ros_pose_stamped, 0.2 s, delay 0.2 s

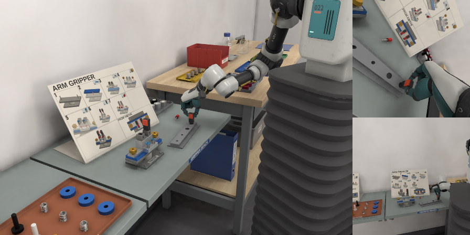R 234 -440 64, -21 -16 -96, 60 -80 0, 7, tips 15 31 124, 16 63 125, 7 44 66, -10 40 59, -21 40 53. Base. Camera 914 570 591, -47 -78 -41, -86 52 -1
pose: {position: {x: 0.2337, y: -0.4404, z: 0.0644}, orientation: {x: 0.940, y: 0.316, z: -0.126, w: 0.041}}
gripper: {position: 0.0072}
thumb: {thumb_x: 0.0152, thumb_y: 0.0312, thumb_z: 0.1241}
index: {index_x: 0.0161, index_y: 0.0628, index_z: 0.1252}
middle: {middle_x: 0.0069, middle_y: 0.0438, middle_z: 0.0658}
ring: {ring_x: -0.0098, ring_y: 0.0399, ring_z: 0.0590}
little: {little_x: -0.0215, little_y: 0.0404, little_z: 0.0531}
base: {forward: 0.0000, left: 0.0000, turn_left: 0.000}

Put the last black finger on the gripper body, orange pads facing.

pose: {position: {x: 0.2351, y: -0.4397, z: 0.0863}, orientation: {x: 0.938, y: 0.322, z: -0.125, w: 0.039}}
gripper: {position: 0.0000}
thumb: {thumb_x: 0.0152, thumb_y: 0.0386, thumb_z: 0.1222}
index: {index_x: 0.0162, index_y: 0.0556, index_z: 0.1233}
middle: {middle_x: 0.0069, middle_y: 0.0448, middle_z: 0.0633}
ring: {ring_x: -0.0099, ring_y: 0.0410, ring_z: 0.0569}
little: {little_x: -0.0214, little_y: 0.0413, little_z: 0.0518}
base: {forward: -0.0001, left: 0.0001, turn_left: 0.000}
